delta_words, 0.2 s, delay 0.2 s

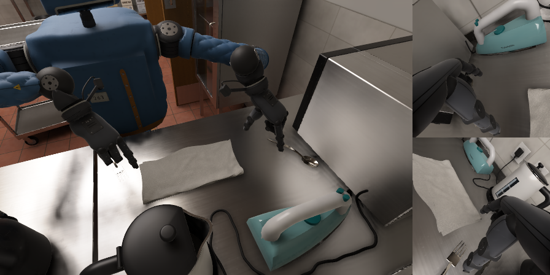R -246 450 362, 0 100 0, 79 0 -62, 70, tips 17 -12 122, 29 106 124, 6 44 75, -13 40 67. L 165 450 436, 0 100 0, -79 0 62, 71, tips 17 13 122, 29 -105 124, 6 -44 75, -13 -40 67. Camera 553, -1 72 69, 100 1 0

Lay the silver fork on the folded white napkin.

R left 5 down 5 away 5 tipaway 1 ccw 5 close 7t500505502i499494502m500500500r500500500 L right 6 down 3 tipnear 1 ccw 7 close 7t500496502i500503502m500500500r500500500
